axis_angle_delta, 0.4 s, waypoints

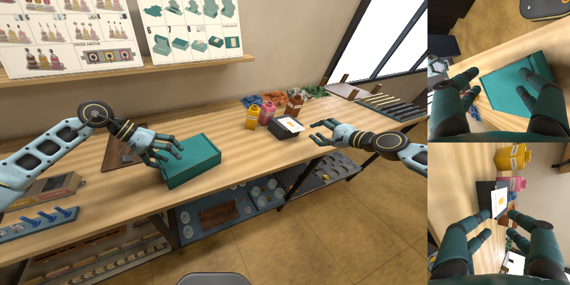R 606 -432 123, 86 30 -42, 40 14 91, 27, tips 18 -22 131, 19 22 131, -19 21 131, -19 -21 131. L 442 139 139, 0 -67 -75, 0 75 -67, 65, tips 19 41 131, 19 -40 131, -19 -40 131, -19 40 131. Base. Head 0 43. Camera 136 -1 495, 73 0 -68, 0 -100 0

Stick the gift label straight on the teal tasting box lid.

right position: 4.2 2.6 -4.1; rotation: -0.21 0.11 -0.97 0.1; gripper: 2.8; thumb: 0.0 0.0 0.0; index: 0.0 0.0 0.0; middle: 0.0 0.0 0.0; ring: 0.0 0.0 0.0
left position: 0.0 0.0 0.0; rotation: -0.99 0.15 -0.02 0.1; gripper: 6.4; thumb: 0.0 0.0 0.0; index: 0.0 0.0 0.0; middle: 0.0 0.0 0.0; ring: 0.0 0.0 0.0
base: 0.0 0.0 0.0
